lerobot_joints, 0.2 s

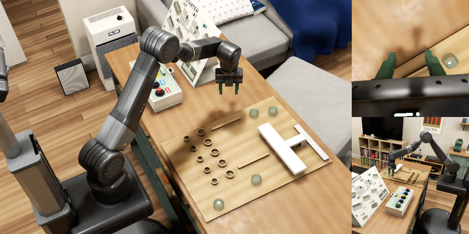R joints -23 58 59 3 61 -39, 676 201 106, 2 5 -100, 87 -49 -1, 54. Torso joints 506. Base. Camera 7 -916 1432, 23 62 -75, 90 -43 -8
{"j1.pos": -23.1, "j2.pos": 57.6, "j3.pos": 59.1, "j4.pos": 2.5, "j5.pos": 60.9, "j6.pos": -38.5, "grip.pos": 49, "t1.pos": 506.2, "forward.pos": 0.0, "left.pos": 0.0, "turn_left.pos": 0.0}

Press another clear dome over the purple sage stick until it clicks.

{"j1.pos": -18.7, "j2.pos": 60.3, "j3.pos": 54.8, "j4.pos": 1.5, "j5.pos": 63.3, "j6.pos": -41.9, "grip.pos": 49, "t1.pos": 506.2, "forward.pos": 0.2, "left.pos": -0.2, "turn_left.pos": 0.0}
